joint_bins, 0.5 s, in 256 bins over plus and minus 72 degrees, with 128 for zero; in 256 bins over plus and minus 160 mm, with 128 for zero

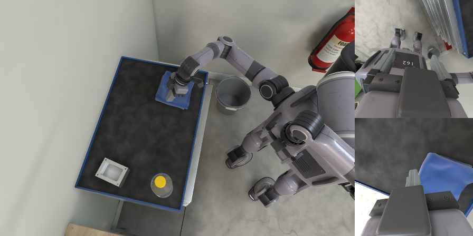R joints 17 82 10 110 80 -93 38, 420 -481 90, 45 -3 -89, -31 -94 -13, 0. L joints 152 -3 -98 71 -28 100 -105, 274 -55 293, 0 0 -100, 0 -100 0, 94. Torso joints 353. Camera 655 -55 1070, -20 -31 -93, -84 54 0

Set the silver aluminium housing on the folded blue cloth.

170 128 83 123 130 140 119 0 128 128 128 128 128 128 128 255 128
